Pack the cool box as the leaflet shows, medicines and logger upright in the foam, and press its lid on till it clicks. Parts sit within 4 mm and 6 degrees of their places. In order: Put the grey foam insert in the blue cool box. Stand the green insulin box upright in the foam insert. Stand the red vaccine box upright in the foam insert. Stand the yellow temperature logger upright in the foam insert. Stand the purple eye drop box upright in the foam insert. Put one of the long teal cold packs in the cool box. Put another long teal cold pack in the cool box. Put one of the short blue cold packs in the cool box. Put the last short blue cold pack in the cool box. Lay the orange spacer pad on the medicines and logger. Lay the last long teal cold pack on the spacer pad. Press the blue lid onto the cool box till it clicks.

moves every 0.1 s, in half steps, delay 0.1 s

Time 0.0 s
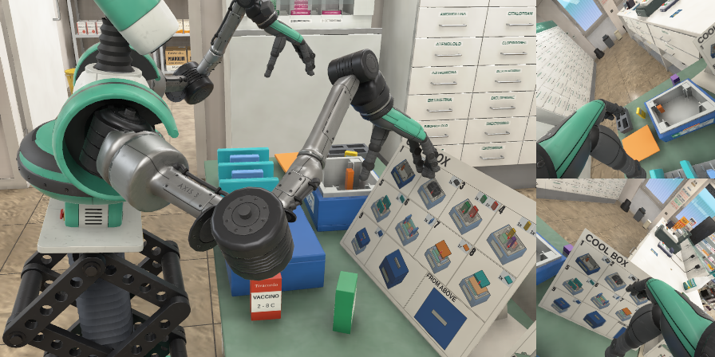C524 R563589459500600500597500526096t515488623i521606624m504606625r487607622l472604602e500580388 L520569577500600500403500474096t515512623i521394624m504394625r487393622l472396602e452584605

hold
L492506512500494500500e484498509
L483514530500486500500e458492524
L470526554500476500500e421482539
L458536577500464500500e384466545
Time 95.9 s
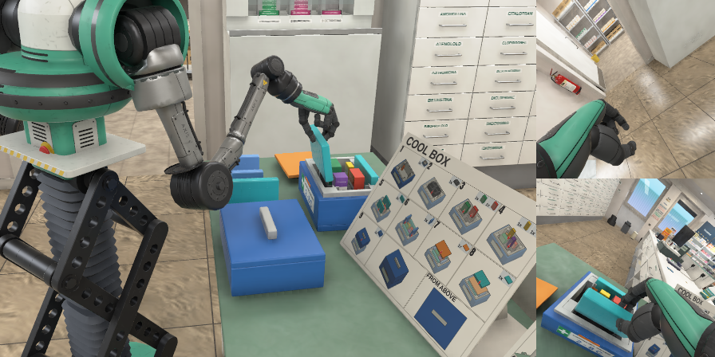C524 R538602545516598509598483513014t515531624i524560626m506560625r490543556l478542550e473602471 L351612660500600500516500401011t516472624i515434626m506457574r490460566l479460560e337597561

hold
hold
hold
R500498500
hold
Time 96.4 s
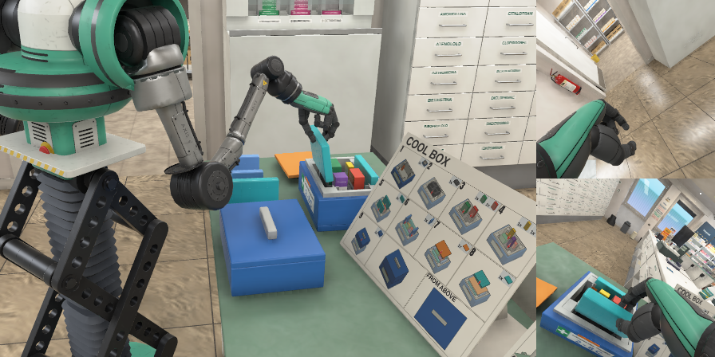C524 R538602544516598509598483513014t515531624i524560626m506560625r490543556l478542550e473602470 L350612660500600500516500401011t516472624i515434626m506457574r490460566l479460560e337597561

R500498500
hold
R500498500502500499500
R497496499504500500500
R497494499508502503500
R498498501507502501500
R500504500504500500500
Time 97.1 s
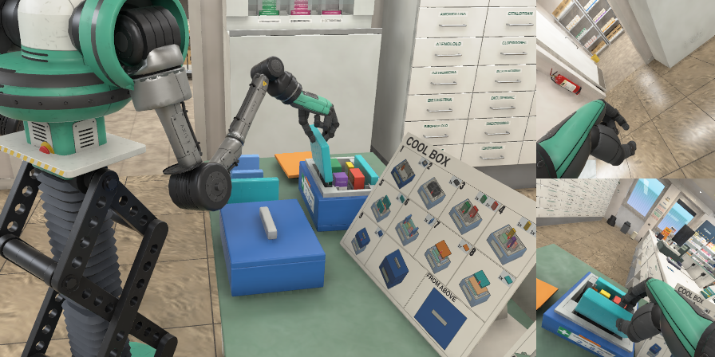C524 R538602545515598511598483512014t515531624i524560626m506560625r490543556l478542550e472602470 L351612660500600500516500401011t516472624i515434626m506457574r490460566l479460560e337597561

R500508500
R500508500
R496504500
R493502499
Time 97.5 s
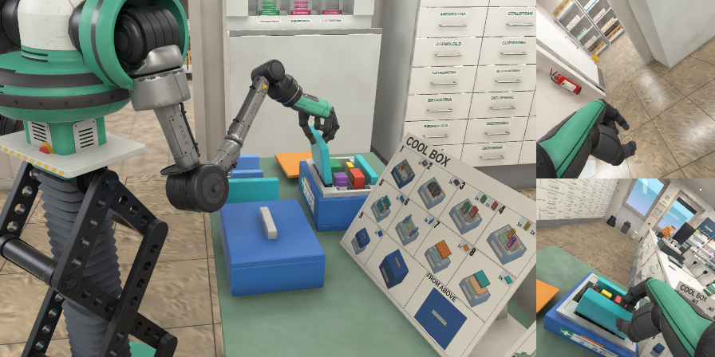C524 R538604545515598513598483511014t515531624i524560626m506560625r490543556l478542550e471602469 L351612660500600500516500401011t516472624i515434626m506457574r490460566l479460560e337597561

R497502499499500503500
R506502499499500507500
R512500497500500509500
R511502495498500510500
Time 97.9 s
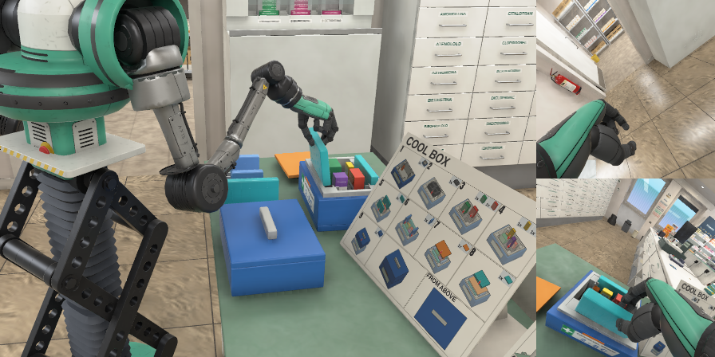C524 R538605545512598512598486512014t515531624i524560626m506560625r490543556l478542550e472602470 L350612660500600500516500401011t516472624i515434626m506457574r490460566l479460560e337597561

R510508502493500510500
R509514511486502509500
R510518513489502509500
R512518508494500511500
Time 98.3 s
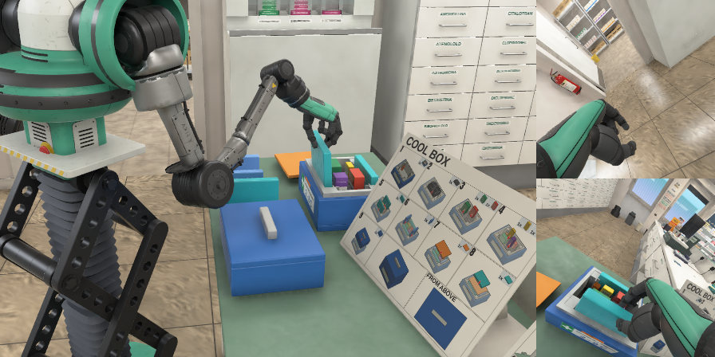C524 R540607545506600507599493512014t514531624i524560626m506560625r490543556l478542550e474602474 L350612660500600500516500401011t516472624i515434626m506457574r490460566l479460560e337597561

R509522505498500510500
R507522501498500505500
R503514501499500503500
hold
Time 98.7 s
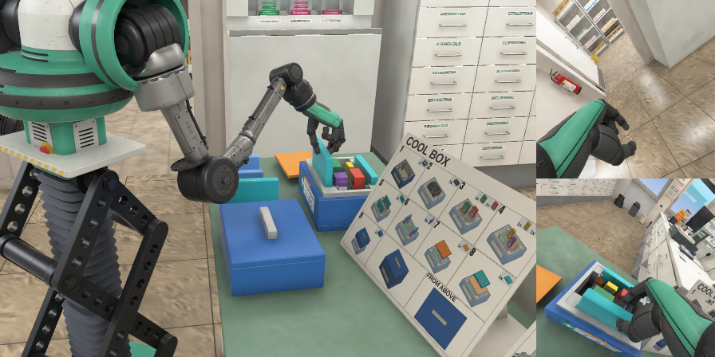C524 R542612546499600504599500511014t514531624i524560626m506560625r490543556l478542550e476601476 L351612660500600500516500401011t516472624i515434626m506457574r490460566l479460560e337597561

hold
hold
R499518498
R499540498
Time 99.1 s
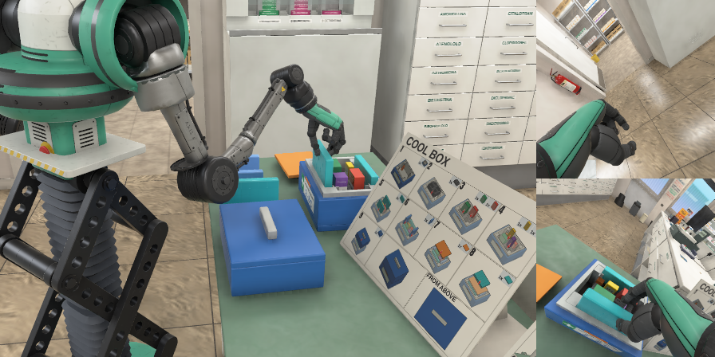C524 R542612546499600504599500511014t514531624i524560626m506560625r490543556l478542550e476601476 L350612660500600500516500401011t516472624i515434626m506457574r490460566l479460560e337597561

R500550500
R500546500
R500532500
R500518500t503522492i498487495m499490495
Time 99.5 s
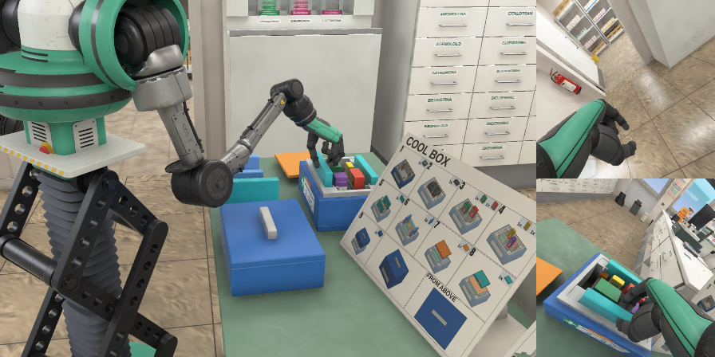C524 R542623546499600504599501511014t514531624i524560626m506560625r490543556l478542550e472602474 L351612660500600500516500401011t516472624i515434626m506457574r490460566l479460560e337597561

R500508500t501508498i499496499m500496499
Rt500499500i500501500m500501500
Rt500499500i500501500
Rt500499500i500502500m500502500
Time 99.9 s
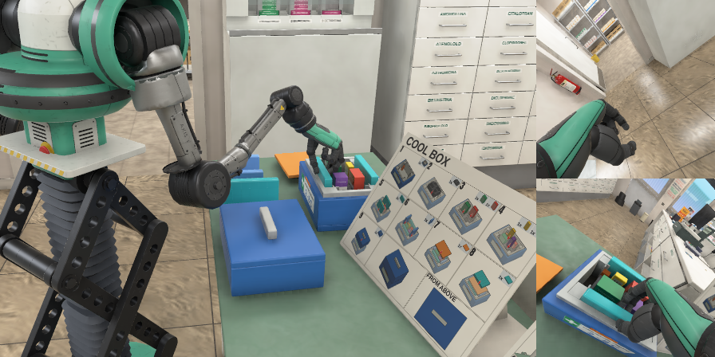C524 R542625546499600504599500511018t514529625i524561626m506561625r490543556l478542550e472602474 L350612660500600500516500401011t516472624i515434626m506457574r490460566l479460560e337597561

R500496500t500499500i500502500m500502500
R498490501t500496500i500507500m500505500r500499502l500499501
R495474503500496500500t501497500i500505500l501497503
R487458506500488500500t501499500r500498506l500499504
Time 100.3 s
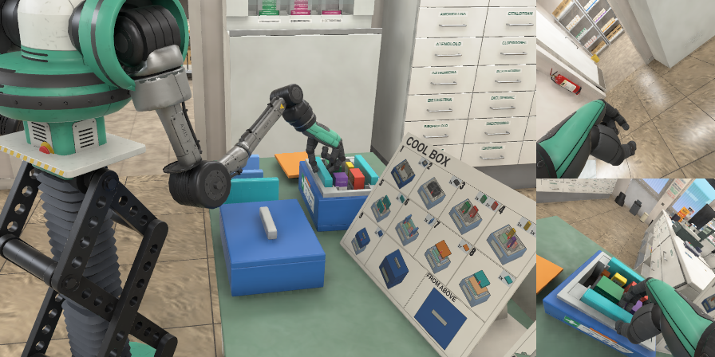C524 R542623546499600504599500512025t514526625i524566626m506565625r490542557l478541551e472602474 L350612660500600500516500401011t516472624i515434626m506457574r490460566l479460560e337597561

R471460518498474501500r500499504l500499503
R452472529498458501500t500499500i500502499m500502500l501499505
R440486537498446501500t500498500i500503499m500503500r500500502l501499504
R433494540500440500500m500503500l501500504
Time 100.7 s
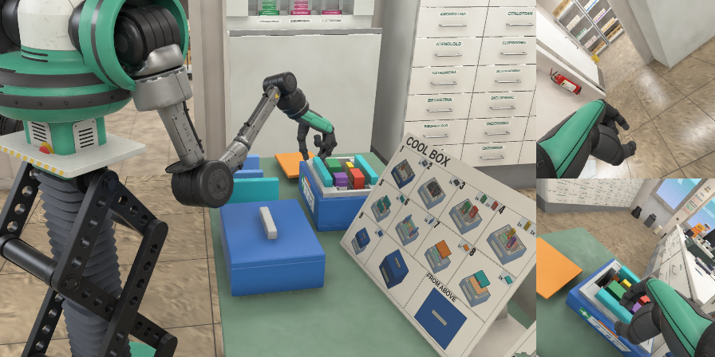C524 R534616551499600503594500534028t515525624i524568625m506568625r490541561l479539557e473602473 L350612660500600500516500401011t516472624i515434626m506457574r490460566l479460560e337597561

R433498540500440500500r500500502l500500502e511496475
R432500538500440500500t500499500r500500502
R433500540500440500500r500500502
R433500542500438500500r500500502
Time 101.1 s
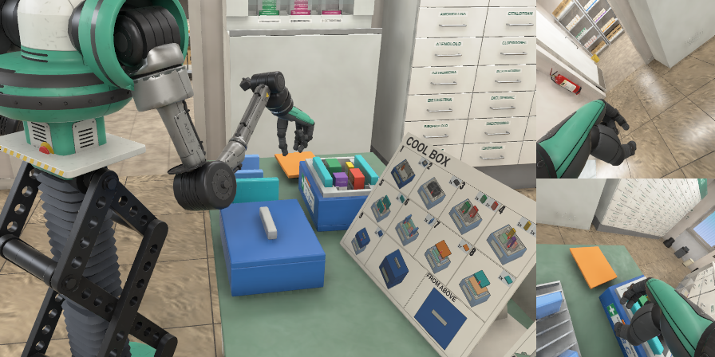C524 R520616559498600501571500571032t515524624i524570625m506570625r490541564l478539559e475601469 L350612660500600500516500401011t516472624i515434626m506457574r490460566l479460560e337597561

R433498542500438500500
R433498542500440500500
R433498542500440500500
R433498540500440500500
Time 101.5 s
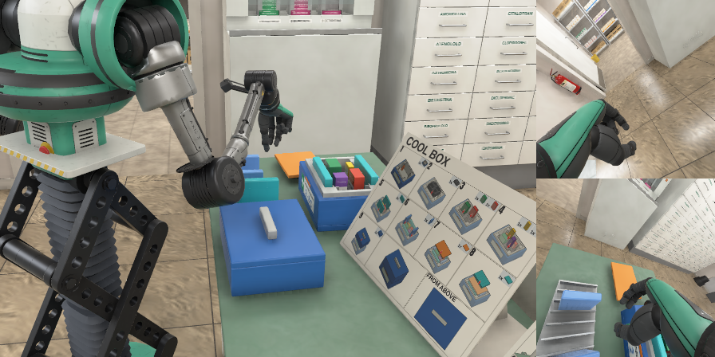C524 R506615568499600500534501594032t515523624i524570625m506570625r490541566l479539559e479600469 L350612660500600500516500401011t516472624i515434626m506457574r490460566l479460560e337597561

R436498538502444499500
R443500535502450499500
R461506525500464500500
R475514514501478502500
